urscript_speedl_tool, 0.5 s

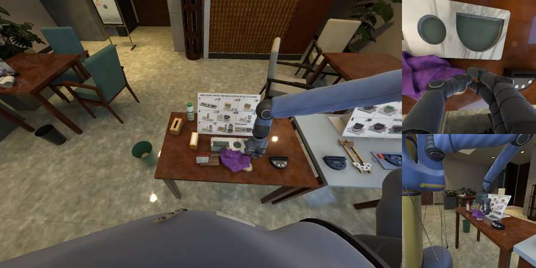R 327 761 405, 14 99 -1, 99 -14 -5, 0, tips 0 -3 174, 15 5 176, -15 5 176. Base. Camera 1586, 0 80 60, 100 0 0

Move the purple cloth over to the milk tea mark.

speedl(in_tool([-0.016, -0.015, 0.057, 0.00, 0.02, -0.02]), a=5)
rq_move(255)
set_thumb([0.000, 0.000, 0.000])
set_index([0.000, 0.000, 0.000])
set_middle([0.000, 0.000, 0.000])
set_base([0.000, 0.000, 0.000])
